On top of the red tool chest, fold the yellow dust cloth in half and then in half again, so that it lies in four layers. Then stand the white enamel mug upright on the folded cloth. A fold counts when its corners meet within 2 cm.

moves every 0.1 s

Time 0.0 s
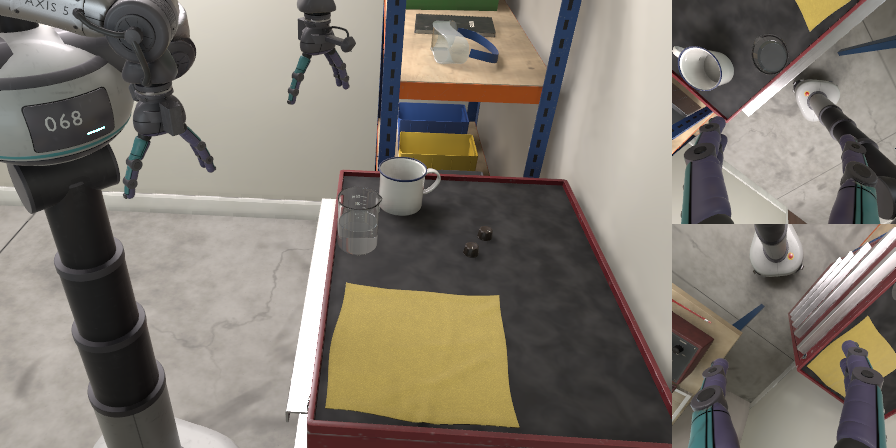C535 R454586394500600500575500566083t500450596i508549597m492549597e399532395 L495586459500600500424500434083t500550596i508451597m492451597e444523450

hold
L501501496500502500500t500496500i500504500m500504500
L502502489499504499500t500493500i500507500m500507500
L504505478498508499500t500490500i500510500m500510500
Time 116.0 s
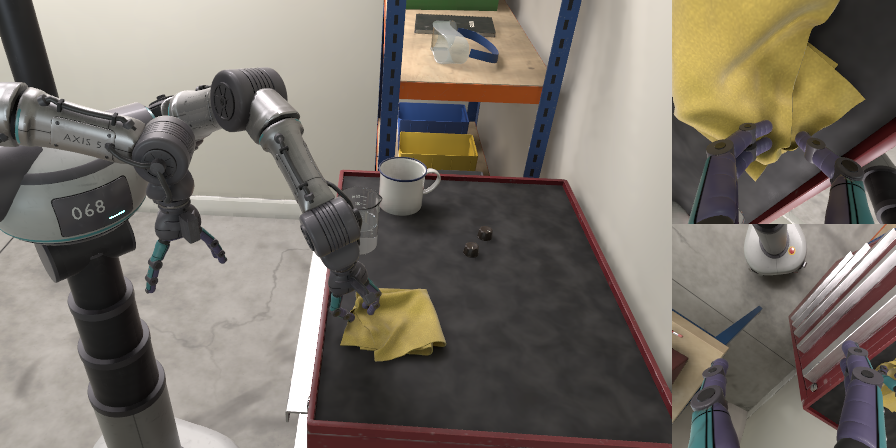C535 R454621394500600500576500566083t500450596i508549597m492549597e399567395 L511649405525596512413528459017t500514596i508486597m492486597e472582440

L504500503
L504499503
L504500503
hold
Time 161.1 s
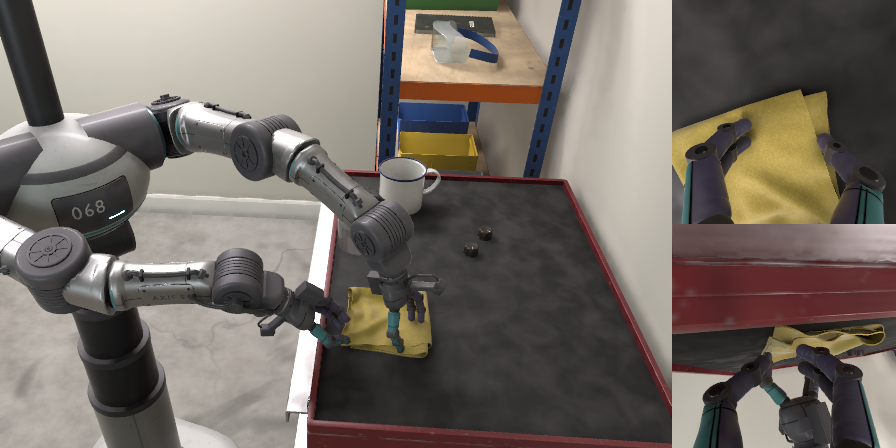C535 R505646393575564516487492599020t500484596i508515597m492515597e417617389 L528650397526596493456506411050t500531595i508470597m492470597e477599437

R503504501500498498500
R504506501501497498500
R503507501500498498500 Lt500500501
R501506501500499498500
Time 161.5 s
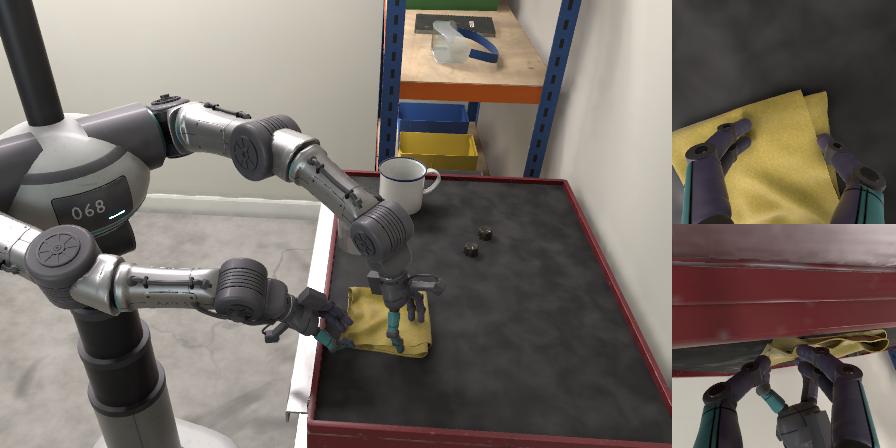C535 R506648393577562518483492598020t500484596i508515597m492515597e418619392 L528650397526596493456506411050t500532596i508470597m492470597e477599437

R500505500
R500503500
R500502501
R500501502
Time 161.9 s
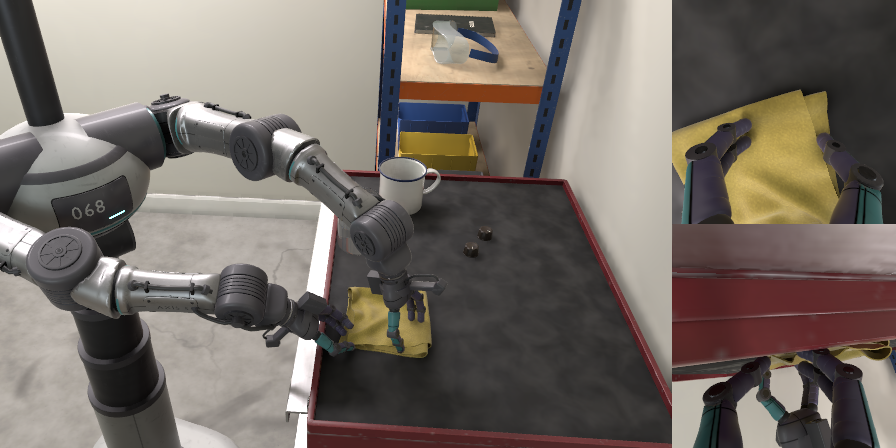C535 R506650394577561519483492598020t500484596i508514597m492515597e418620393 L528650397526596493456506411050t500531596i508470597m492470597e477599437

R500501502i500501500
R501500503 Lt500499500
R501500504i500503501
R500500504
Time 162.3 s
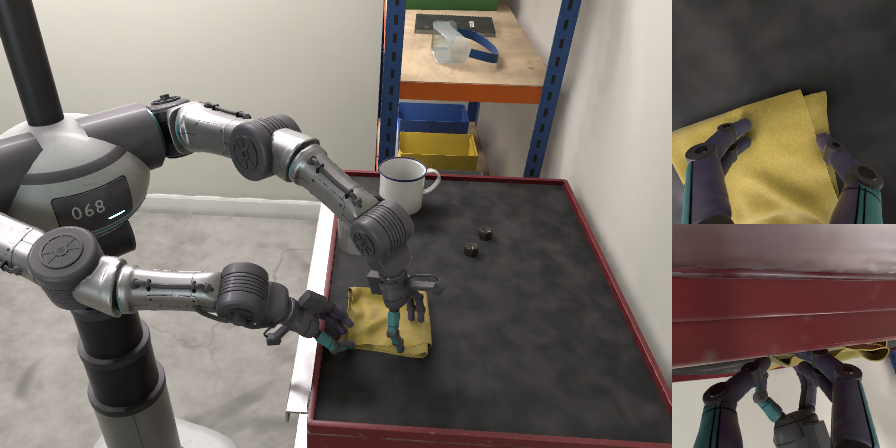C535 R506650395577561519483492598019t500484596i508513596m492515597e418620393 L528650397526596493456506411050t500531596i508470597m492470597e477599437

R500500503
R500500502i500503501
Ri500504501
hold
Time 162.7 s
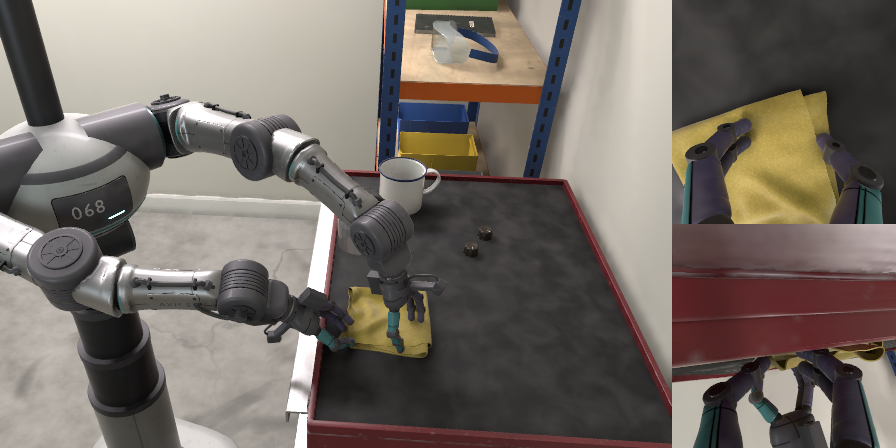C535 R506650396577561519483492598020t500484596i508515597m492515597e418620393 L528650397526596493456506411050t500531596i508470597m492470597e477599437

hold
Ri500503501
hold
R500501500501500500500
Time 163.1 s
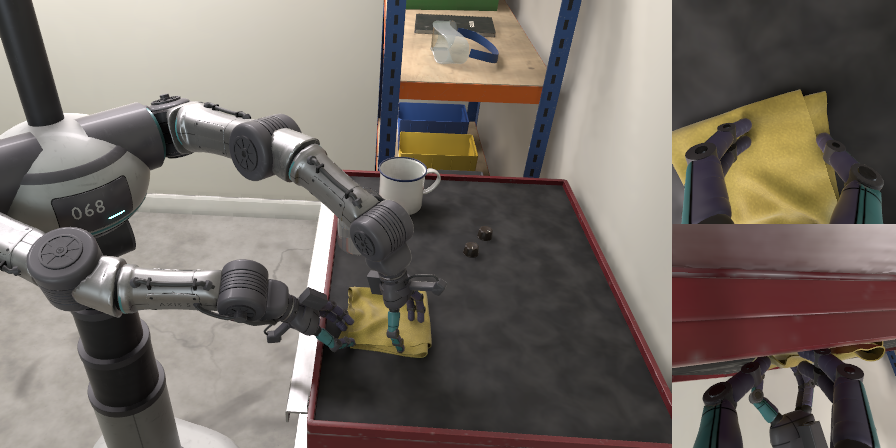C535 R506650395577561519483491598020t500484596i508516597m492515597e418620393 L528650397526596493456506411050t500531596i508470597m492470597e477599437

R501501500503500498500
R501502500505499497500
R501502499506499496500 L500501500
R501502499506500496500i500501501
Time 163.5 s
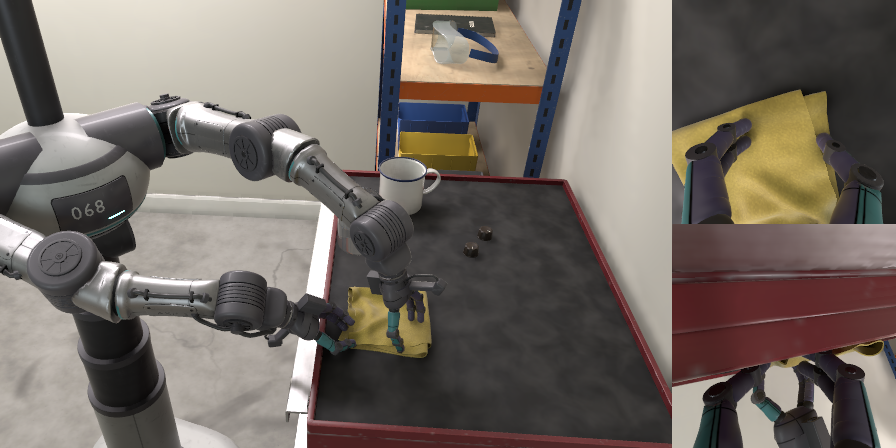C535 R507650395580556524481485597021t500484596i508517597m492515597e418621393 L528650397526596493456506411050t500531596i508470597m492470597e477599437

R501502500505500495500
R501501500505499495500
R500501499505499496500i500499500
R500500500504500497500
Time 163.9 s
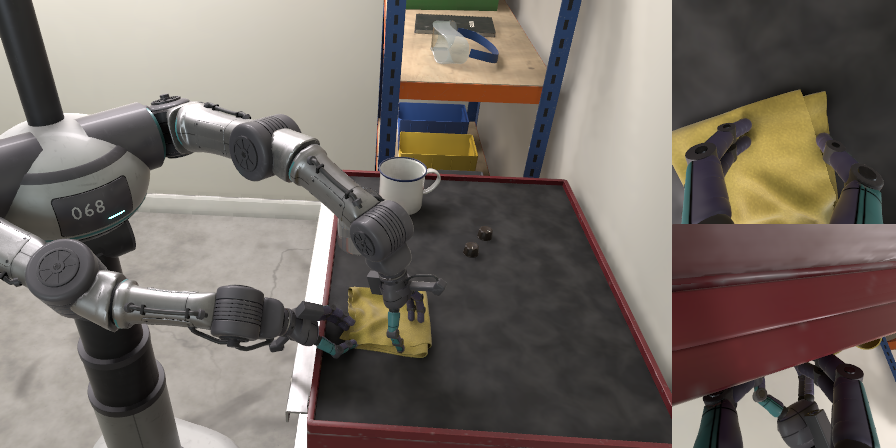C535 R507650395583549529479479596020t500485596i508517598m492515597e417623392 L528650397526596493456506411050t500531596i508470597m492470597e477599437

R500500500504500497500
R500500500t500499500i500499499
hold
hold
hold
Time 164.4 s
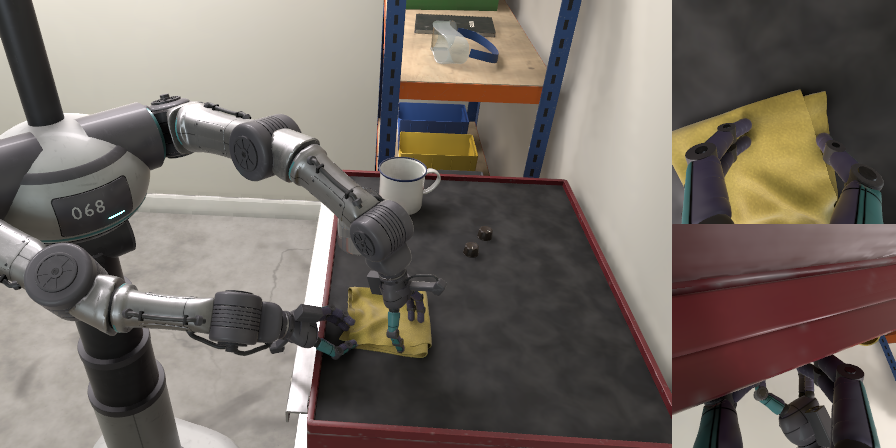C535 R507650395584546530479477595020t500484596i508516597m492515597e417625392 L528650396526596493456506411050t500531596i508470597m492470597e477599437

L500500500502500498500
R500501500501500499500 L499500500504500497500
R500501500501500498500 L499499500506500496500
L499499500507501494500
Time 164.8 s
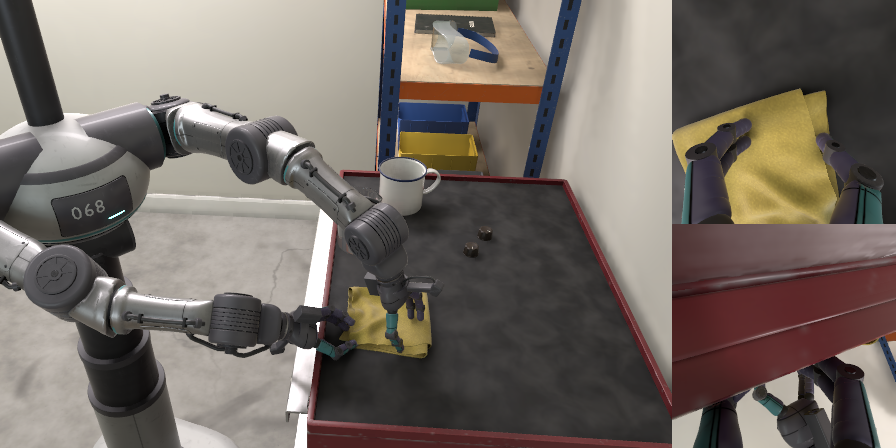C535 R507650395584544530478477595019t500485596i508516597m492515597e416625392 L528649396531595499456513411050t500531596i508470597m492470597e476599436

R500501500501500499500t500498501 L500499499507501494500
L500499499506500494500
L500499499506500494500t500501500
L500499500505501495500t500501500
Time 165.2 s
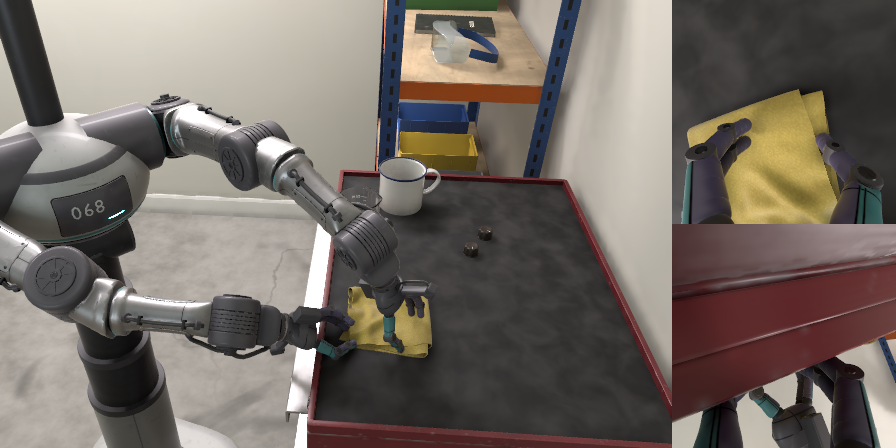C535 R507650395585543531478476595019t500485596i508516597m492515597e416625392 L528648396539592507457525413049t500531596i508470597m492470597e474600433

L502500500503501496500
Rt500497501 L504500500501500497500
L504501500500500498500
L504501500499501498500
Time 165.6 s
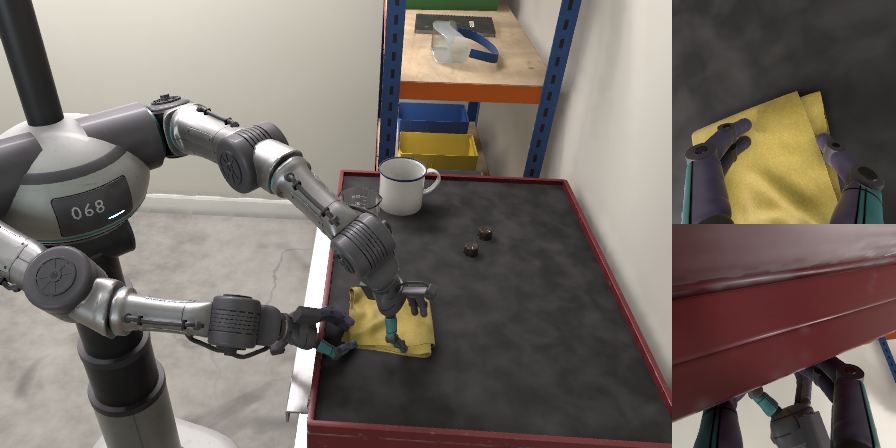C535 R507650395585543531478476595020t500485596i508516597m492515597e416625392 L529648396543590507457527414050t500531596i508470597m492470597e473601433

L504501500499501497500
L504501500
L504500499500500498500
L503501500500500498500
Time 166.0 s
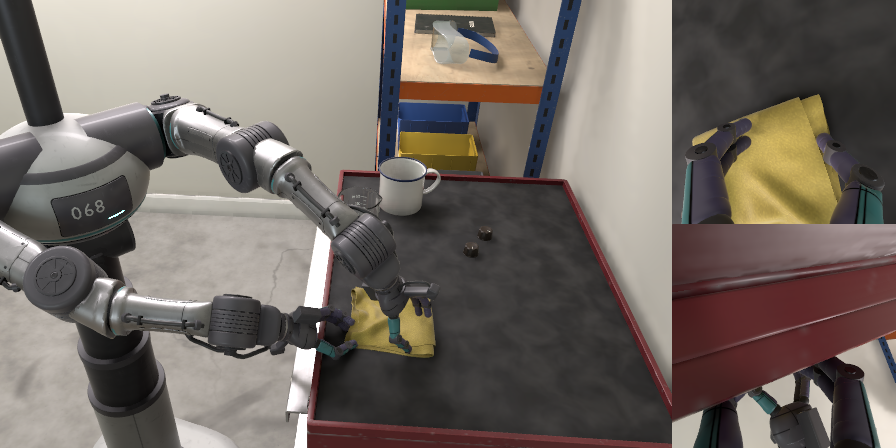C535 R507650395585543531478476595020t500484596i508516597m492515597e416625392 L530648396546589506457528414050t500531596i508470597m492470597e473600433

L502501500
Rt500497500 Lt500500501
hold
hold
R500499499500500502500t500497501
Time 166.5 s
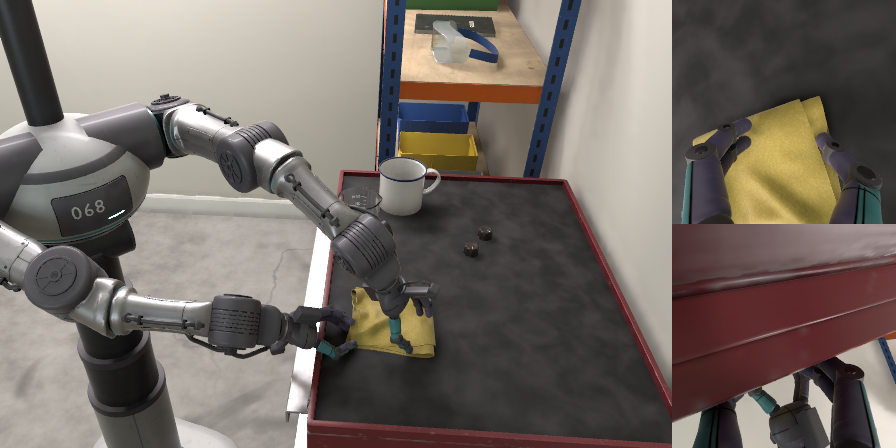C535 R507650395585543531478476595020t500484596i508516597m492515597e416625392 L530648396546589506457528414050t500531596i508470597m492470597e473600433

R500497499499500503500
R499495499498500503500
R498493499498500505500t500501500 Lt500501500
R494491497496501507500
